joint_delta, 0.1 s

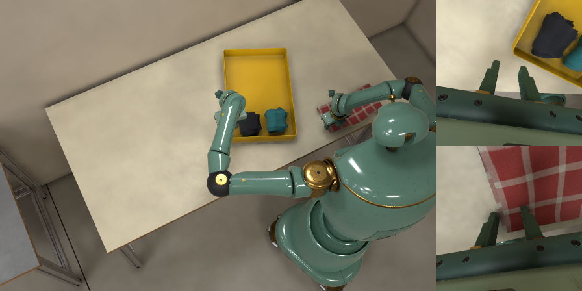R joints 72 17 -87 111 104 -121 125, 368 -26 817, 0 -6 -100, 16 -99 6, 38. L joints 94 81 -81 112 128 -114 69, 421 422 962, 0 0 -100, 0 -100 0, 33. Torso joints 280. Base. Camera -271 744 2679, 34 -14 -93, -30 -95 3

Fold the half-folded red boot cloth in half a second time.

R490506499497486506489500 L500499500499500500500500 B500500500
